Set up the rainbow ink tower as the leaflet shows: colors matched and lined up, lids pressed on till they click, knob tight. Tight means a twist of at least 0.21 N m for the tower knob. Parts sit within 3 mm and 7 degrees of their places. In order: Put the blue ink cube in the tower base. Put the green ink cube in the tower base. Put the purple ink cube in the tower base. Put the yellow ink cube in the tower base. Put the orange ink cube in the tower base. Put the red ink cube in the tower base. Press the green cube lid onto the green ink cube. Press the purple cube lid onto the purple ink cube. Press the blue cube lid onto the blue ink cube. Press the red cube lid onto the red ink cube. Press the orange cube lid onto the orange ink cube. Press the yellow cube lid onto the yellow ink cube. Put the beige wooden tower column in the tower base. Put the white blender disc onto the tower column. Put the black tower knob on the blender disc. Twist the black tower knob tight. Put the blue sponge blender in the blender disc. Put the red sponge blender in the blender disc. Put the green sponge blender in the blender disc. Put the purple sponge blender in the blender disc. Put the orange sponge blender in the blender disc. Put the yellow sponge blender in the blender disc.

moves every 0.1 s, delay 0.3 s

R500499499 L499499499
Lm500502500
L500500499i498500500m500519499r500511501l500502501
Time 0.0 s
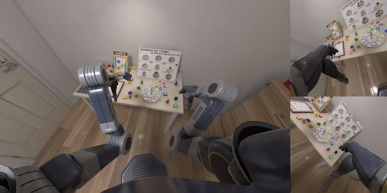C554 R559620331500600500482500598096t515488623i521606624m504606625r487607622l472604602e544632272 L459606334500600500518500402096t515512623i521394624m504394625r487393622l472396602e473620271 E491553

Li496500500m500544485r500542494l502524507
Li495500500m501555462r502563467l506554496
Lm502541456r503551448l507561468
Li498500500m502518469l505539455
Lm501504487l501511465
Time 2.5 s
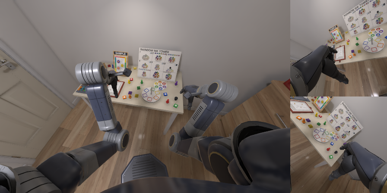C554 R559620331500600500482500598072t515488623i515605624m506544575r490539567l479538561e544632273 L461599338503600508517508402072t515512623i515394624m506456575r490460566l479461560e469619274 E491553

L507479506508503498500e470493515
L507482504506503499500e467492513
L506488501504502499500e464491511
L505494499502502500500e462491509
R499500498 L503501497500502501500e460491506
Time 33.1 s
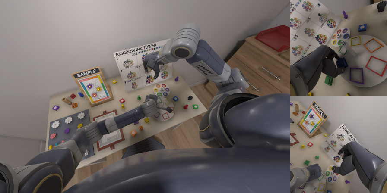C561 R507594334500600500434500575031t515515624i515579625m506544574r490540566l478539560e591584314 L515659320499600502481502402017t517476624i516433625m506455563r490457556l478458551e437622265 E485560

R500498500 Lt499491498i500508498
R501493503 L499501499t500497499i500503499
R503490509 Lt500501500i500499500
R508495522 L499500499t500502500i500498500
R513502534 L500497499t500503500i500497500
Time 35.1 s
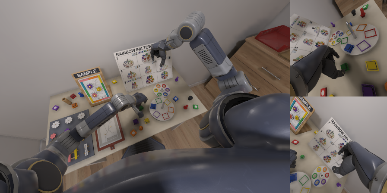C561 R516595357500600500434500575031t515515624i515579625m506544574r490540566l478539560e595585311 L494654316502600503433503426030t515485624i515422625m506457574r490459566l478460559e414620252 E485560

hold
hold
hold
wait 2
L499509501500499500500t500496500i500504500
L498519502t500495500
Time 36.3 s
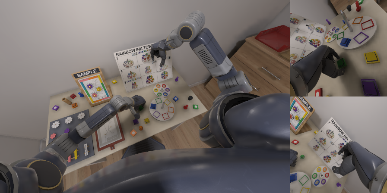C561 R516595357500600500434500575031t515515624i515579625m506544574r490540566l478539560e594585311 L492663317502600501430502429024t515480624i515426625m506457574r490459566l478460559e412620249 E485560

Lt500496500
Lt500496500i500503500
Lt500499500i500501500
Lt500495499i500505499m500500499r500500498l501500499
Lt501491498i501509498m500500497r500500497l501500497
L500498499t500490498i501510498
L500492500t500489498i501511498m500500497r500500497l500500497
L502486501500501500500m500500497r500500497l500500498
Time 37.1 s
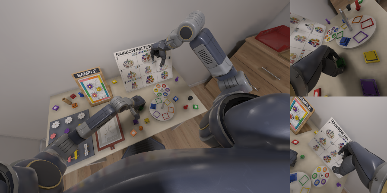C561 R516595357500600500434500575031t515515624i515579625m506544574r490540566l478539560e594585311 L492664317502600501430502429017t515475624i515430625m506457574r490459566l479460559e413621248 E485560

L512482505499504500500m500500497r500500497l500500498
L522482510497509500500t501489497m500500497r500500497l501499498e506483542
L530483514495512501500e511477551
L534485515495514501500m500500497r500499497l500499498e519475551
L537489514495515500500
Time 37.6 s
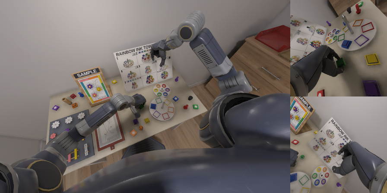C561 R516595357500600500434500575031t515515624i515579625m506544574r490540566l478539560e595585311 L494658318502600500428502431015t515474624i515431625m506457569r490460561l479460555e413619253 E485560

L538494513495515500500
L535498512495513501500m500499498r499499498l500499498
L531502511496511501500
L524505509498509501500
L517507506499506500500
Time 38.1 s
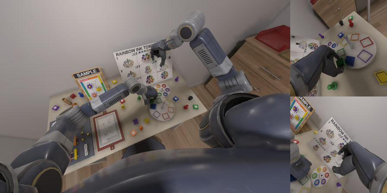C561 R516595357500600500434500575031t515515624i515579625m506544574r490540566l478539560e594584310 L513652326499599490412494453015t515474624i515431625m507457565r490459558l479459552e424606279 E485560

L509508503499503500500
L502507500
L499504499
hold
hold
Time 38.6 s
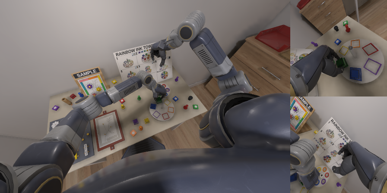C561 R516595357500600500434500575031t515515624i515579625m506544574r490540566l478539560e594584310 L525655331495599485406490467016t515474624i515431625m507456563r490458556l478458551e439601288 E485560

hold
hold
L500503498501500499500
L501506498
L502505501
L503501505
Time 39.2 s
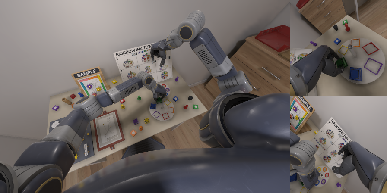C561 R516595357500600500434500575031t515515624i515579625m506544574r490540566l478539560e594584310 L525656331495599485406490467016t515474624i515431625m507456563r490458556l478458551e439601287 E485560

L501500503503500498500
L499501499507500496500e490504496
L498503497510499495500
L498503495512499494500
L499502496508500496500
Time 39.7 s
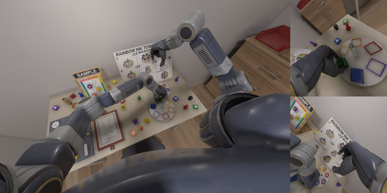C561 R516595357500600500434500575031t515515624i515579625m506544574r490540566l478539560e594584311 L526658332496599487406492467017t516476624i515432625m507456563r490458556l478458551e440602287 E485560

hold
hold
L500501499t500491498i501507498r500499500
L499501499t500497500i500502500
Lt500501500i500499500r500501500
L499498498t500502500i500498500r500501500
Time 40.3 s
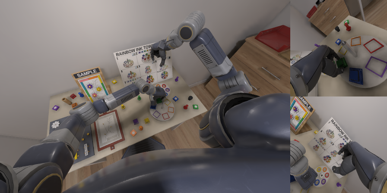C561 R516595357500600500434500575031t515515624i515579625m506544574r490540566l478539560e594585311 L526659332503600501406503466017t515476624i515432625m507456563r490458556l478458551e434606283 E485560

L499491498t500503500i500497500
L496483497t500504500i500496500
L484482490t500507500i500493500m500501505r500500503l500502504
L471486480500499500500i500494500m500501507r500501503l500501503
L463494473500498500500i500496500m500501507r500501507l501502506e466511475
L459500469500498500500m500500506l500500503e465513468
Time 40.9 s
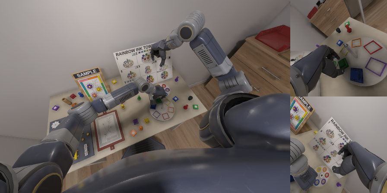C561 R516595357500600500434500575031t515515624i515579625m506544574r490540566l478539560e594585310 L524655331503600501406503466023t515480624i515427625m507456563r490459556l478458551e432606282 E485560

L460503465499498501500i500499500l500500503
L463503463499497501500r500500502l500500502
L465501461m500500501r500500502
L466499460499498501500r500500502e475507454
L470499462499498501500l500500501e477502458
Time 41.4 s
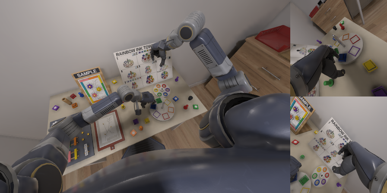C561 R516595357500600500434500575031t515515624i515579625m506544574r490540566l478539560e595585311 L505653315503600502408503462030t515485624i515422625m507457573r490460564l478460557e415612267 E485560

L474500466499498501500e480498462
L479503473
L484506481l501501501
L490507489499500500500
L495507494
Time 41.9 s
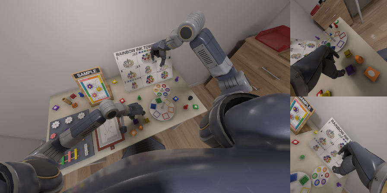C561 R516595357500600500434500575031t515515624i515579625m506544574r490540566l478539560e595585311 L489653296503600502409503458030t515485624i515422625m506457574r490460566l478460559e403616241 E485560

hold
L500501499
hold
hold
hold
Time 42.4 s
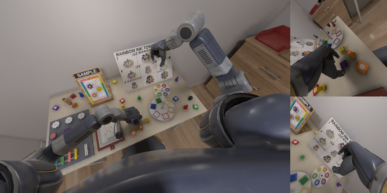C561 R516595357500600500434500575031t515515624i515579625m506544574r490540566l478539560e595585311 L485656291503600501409503458030t515485624i515422625m506457574r490460566l479461560e399614234 E485560

hold
L500500499
hold
L501500499
hold
L500500499
hold
L499502499t500496500i500504500
L500511499500498500500t500495500i500505500
L500519500500497500500t500495500
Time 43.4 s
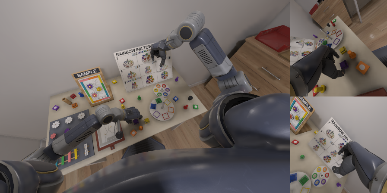C561 R516595357500600500434500575031t515515624i515579625m506544574r490540566l478539560e595585311 L486656291503600501409503458030t515485624i515422625m506457574r490460566l479461560e399614234 E485560

L500517500t500496500i500504500
L500511499t500496500i500504500
L500505498t500496500i500504500
Lt500496500i500504500
Lt500496500i500504500
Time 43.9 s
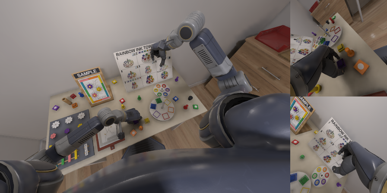C561 R516595357500600500434500575031t515515624i515579625m506544574r490540566l478539560e595585311 L485663292503600501411503455022t515479624i515428625m507457574r490460566l479461560e400615233 E485560

Lt500495500i500502500
Lt500496499i500503499
Lt500492498i501508498m500500498r500500498l500499498
L500498499t501489497i502512497m500500497r500500497l501500497
L502490500500499500500m500500497l501500497
L506482502500498500500m500500497r500500497l501500497
L518479506500494498500m500500497r500500497
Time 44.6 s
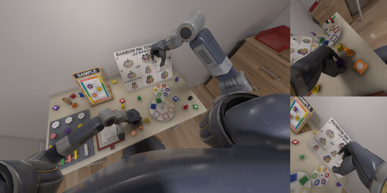C561 R516595357500600500434500575031t515515624i515579625m506544574r490540566l478539560e595585311 L485664291503600501410503455016t515475624i515431625m507457573r490460565l479461559e400615232 E485560

L531480511499489495500m500500497l500500498
L540484514499486494500m500500497r500500497l500500498
L545488515499484494500
L545494514500484494500m500500497r500499497l500499498
L541499511500486494500
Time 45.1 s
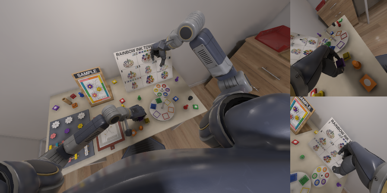C561 R516595357500600500434500575031t515515624i515579625m506544574r490540566l478539560e595585311 L496654296507600500417506445016t515475624i516432625m507457568r490460561l479461555e408621235 E485560

L534504509500489495500
L527508508501492496500m500499498r500499498l500499499
L517509506502495497500
L507508503
L501505500m500499499r499498499l500499499
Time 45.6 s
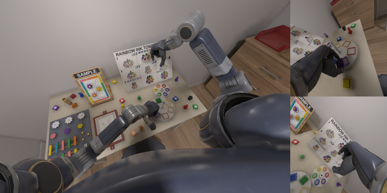C561 R516595357500600500434500575031t515515624i515579625m506544574r490540566l478539560e594585311 L517654303517599501434512426016t515475624i516432625m507457564r490459558l479460552e432631236 E485560

hold
hold
hold
hold
L500503498500498500500
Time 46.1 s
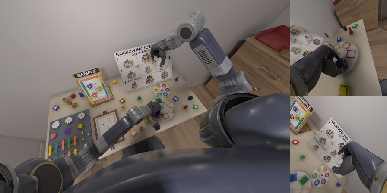C561 R516595357500600500434500575031t515515624i515579625m506544574r490540566l478539560e594585311 L521657305519598503437515424017t515475624i516432625m507455562r490457556l478458551e435631237 E485560

L499505497500496500500
L496503497
L493501498
L495501498500500503500
L499502498500500507500
L501504499499501512500
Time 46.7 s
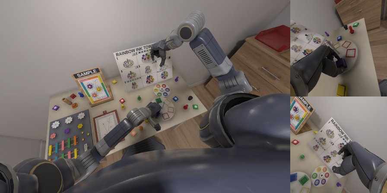C561 R516595357500600500434500575031t515515624i515579625m506544574r490540566l478539560e594585311 L520658304519598504439515422017t515475624i516432625m507455562r490457556l478458551e437632233 E485560

L502503499499500513500
L501501499500500509500t501493499
L500500499
hold
hold
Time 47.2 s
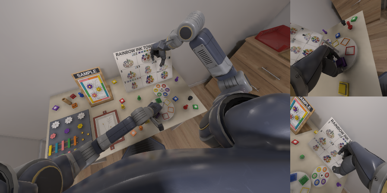C561 R516595357500600500434500575031t515515624i515579625m506544574r490540566l478539560e594585311 L520659304505600503438505422015t516473624i516430625m507455562r490457556l478458551e435630244 E485560

L499501499t501494499i501510498
Lt500498500i500503500
Lt500501500i500499500
L499498498t500502500i500498500
L499491498t500503500i500497500
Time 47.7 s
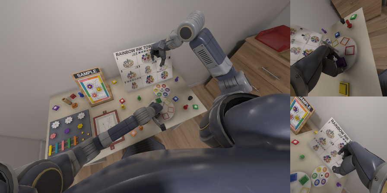C561 R516595357500600500434500575031t515515624i515579625m506544574r490540566l478539560e594585311 L520659304502600503437503422016t516474624i516430625m507455562r490457556l478458551e435629247 E485560

L497485499499502499500t500505500i500496500
L490484499497507497500t500508500i500494500m500501505r500502504l500502504
L481486498496513496500t500507500m500502507r500501504l500501503
L476491497495516496500m500502508r500502507l501502505
L475497495494516496500t499503500i499500500m500500506r500500504l500500503
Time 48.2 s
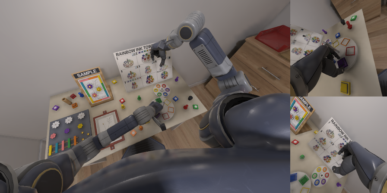C561 R516595357500600500434500575031t515515624i515579625m506544574r490540566l478539560e594585311 L520656304502600502436503423021t516477624i516426626m507455562r490457556l478458551e435629248 E485560

L477500489494516496500m500499505r500500503l500500503
L481502483494516496500r500500502l500500502
L485506481494514497500r500500502
L488509482495512498500r500500502l501500501
L492509488497508498500l501500501
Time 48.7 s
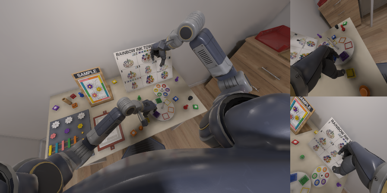C561 R516595357500600500434500575031t515515624i515579625m506544574r490540566l478539560e595585311 L508653301509599491418502443030t515484624i515422626m507456572r490459563l478460557e428629242 E485560

L496508495498504499500r500501501
Ll500501501
L500501499r500501501
hold
hold
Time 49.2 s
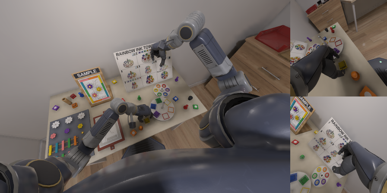C561 R516595357500600500434500575031t515515624i515579625m506544574r490540566l478539560e594585311 L503657294511598482409503459031t515485624i515422626m507456574r490459565l479460559e426629237 E485560

Ll501500500
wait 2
L501508500500499500500t500495500i500506500e498500501
L502516501e501501498
L500515500t500495500i500506500e503501496
L499510499t500496500i500506500
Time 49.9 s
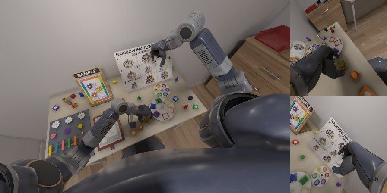C561 R516595357500600500434500575031t515515624i515579625m506544574r490540566l478539560e594585311 L504657294511598482409503459031t515485624i515422626m507456574r490460566l479461559e426629237 E485560

L499505499t500496500i500506500
Lt500496500i500506500
Lt500496500i500507500
Lt500497499i501505499
L500500499t500492498i501508497m500500498r500499498l500500498
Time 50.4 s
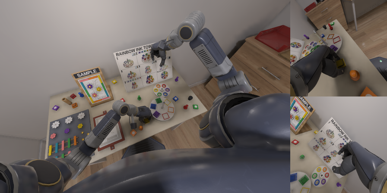C561 R516595357500600500434500575031t515515624i515579625m506544574r490540566l478539560e594585311 L504663294511598482409503458019t515478625i515432626m507456574r490460566l479461559e427630235 E485560

Lt501487497i502511496m500500497r500500497
L500498499r500500497l501500497
L499491499500499500500i502511497m500500497r500500497
L500484502499498501500m500500497r500500497l501499498
L504479513498495501500m500500497r500500497l500500498
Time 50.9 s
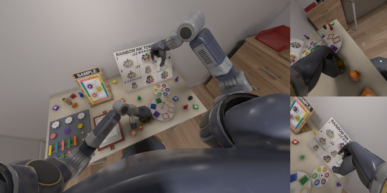C561 R516595357500600500434500575031t515515624i515579625m506544574r490540566l478539560e594585311 L504663294511598482409503458017t515477624i515434625m507456572r490460564l479461558e427630235 E485560

L510477526497492501500m500500497r500500497l500500498
L517481537496489501500
L523487542496487501500m500500497r500499497l500499498
L527494541495486501500
L531497538495486500500m500500497r500499498l500499498
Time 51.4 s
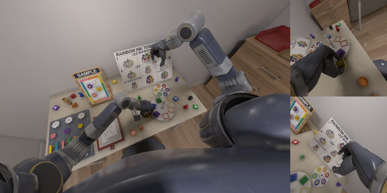C561 R516595357500600500434500575031t515515624i515579625m506544574r490540566l478539560e594585311 L507654303511597479413499450017t515477624i516434625m507456567r490460560l479461554e425627247 E485560

L536496531496486500500e524481536
L540494523496487500500e528481532
L541496515497490500500t502488498m500499499r500499499l500499499e530484525
L539501509499493499500e529488517
L528511505500496499500
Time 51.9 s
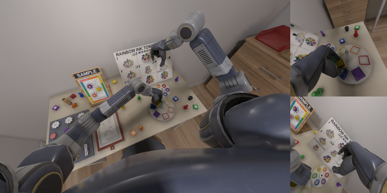C561 R516595357500600500434500575031t515515624i515579625m506544574r490540566l478539560e594585310 L524650323516595473429492430017t515477624i516434625m507456564r490459557l478459552e433616272 E485560

L515519502r499499499
L506518500
L501512500
L499506499
L499502499
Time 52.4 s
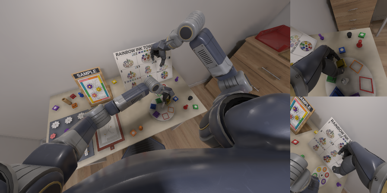C561 R516595357500600500434500575031t515515624i515579625m506544574r490540566l478539560e594584311 L540654328519594471435490425018t516477624i516434625m507455563r490458556l478458551e446610281 E485560

hold
hold
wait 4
L499499498
hold
hold
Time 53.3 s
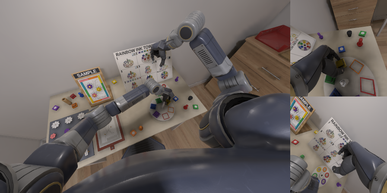C561 R516595357500600500434500575031t515515624i515579625m506544574r490540566l478539560e594585311 L541657328519594472435491424018t516477624i516434625m507455563r490457556l478458551e447611280 E485560

L499503501499499501500
L500505504498499501500
L500503506498500500500
L499500506500500500500
L499500503503500500500
L499502500507500500500
L499503497511500501500t499487497i500509498r500499500
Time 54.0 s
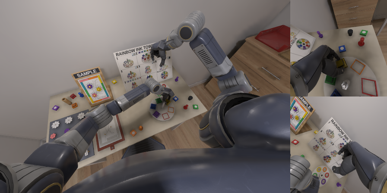C561 R516595357500600500434500575031t515515624i515579625m506544574r490540566l478539560e594585311 L540658330519593470436488424018t516477624i516434625m507455563r490457556l478458551e449610281 E485560

L500503496513500501500
L500503497509499500500
hold
hold
Lt500490498i501507498
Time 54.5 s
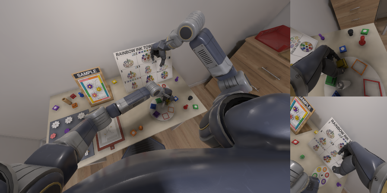C561 R516595357500600500434500575031t515515624i515579625m506544574r490540566l478539560e594585311 L541659330517597483435498424018t516478625i515435625m507455563r490457556l478458551e447613279 E485560

Lt500497500i500502500
L498500500t500501500i500499500
L498498500t500502500i500498500
L498491499t500503500i500497500
L496483498501501501500t500504500i500496500
L483479496502501502500t499506500i500490500m500501505r500502503l500502504e486498502
L468479494502502502500t499503500i500491500m500501506r500501503l500501503e475502496
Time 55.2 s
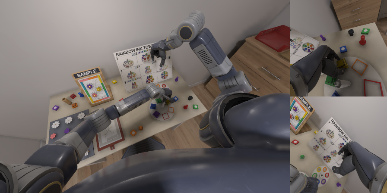C561 R516595357500600500434500575031t515515624i515579625m506544574r490540566l478539560e594585311 L541659330518597486436500423021t516480625i515433625m507455563r490457556l478458551e447613278 E485560

L455483494503502503500i500493500m499500506r500502506l501502506e469506489
L449486494503503504500m499500506r500501504
L446488492504503504500m500501505l500500503
L446489490504503505500m500501504r500500502l500500502
L449492489504503505500r500500502e472506475
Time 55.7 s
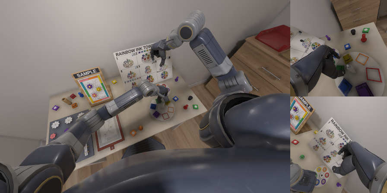C561 R516595357500600500434500575031t515515624i515579625m506544574r490540566l478539560e594584311 L528649328514598489434501424031t515485625i515423625m507456569r490458560l478460555e437614275 E485560

L451493489504503505500r500500502e474505475
L450494490504504505500r500500502l501500501e477505472
L448494490505504505500e479505470
L448494489505504506500e480504467
L448495488505504506500e483503466
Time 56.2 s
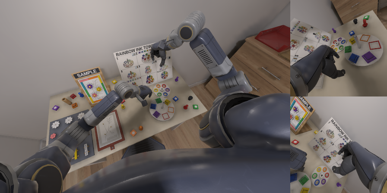C561 R516595357500600500434500575031t515515624i515579625m506544574r490540566l478539560e594585311 L500644324506600497431502428031t515485625i515422625m506457574r490459564l478461559e421619261 E485560

L447496490505503505500e484501466
L446497493505503505500
L445497494505504505500
L445498494505504505500
L447499493505503505500
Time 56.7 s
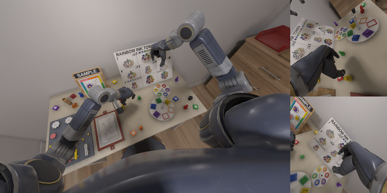C561 R516595357500600500434500575031t515515624i515579625m506544574r490540566l478539560e595585311 L471641319496600507426502433031t515485625i515422625m506457574r490459565l479461559e411622241 E485560

L448500494505503504500
L448500496505503504500
L448500498505503504500e488491481
L447501499505503504500e488490485
L446502500505503504500e490491488
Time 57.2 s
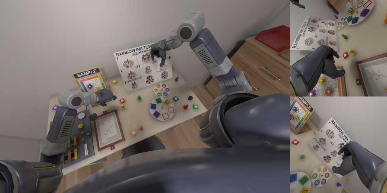C561 R516595357500600500434500575031t515515624i515579625m506544574r490540566l478539560e595585311 L442641316489598518422502438031t515485625i515422625m506457574r490459565l479461559e407620224 E485560

L446502500505502503500e490491491
L445501500505502503500
L446501502504502503500
L449503503504502503500
L451509505
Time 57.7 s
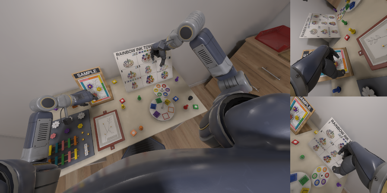C561 R516595357500600500434500575031t515515624i515579625m506544574r490540566l478539560e595585311 L412641315483594528418503443031t515485625i515422625m506457574r490459565l479461559e402616216 E485560

L452514506e486488512
L456518506e487488514
L462521504e491492514
L474522502
L486520501
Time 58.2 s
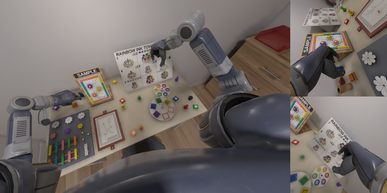C561 R516594357500600500434500575031t515515624i515579625m506544574r490540566l478539560e595584311 L383645317481592534417503445031t515485625i515422625m506457574r490459565l479461559e395610218 E485560

L495514500
L499509499
hold
hold
hold
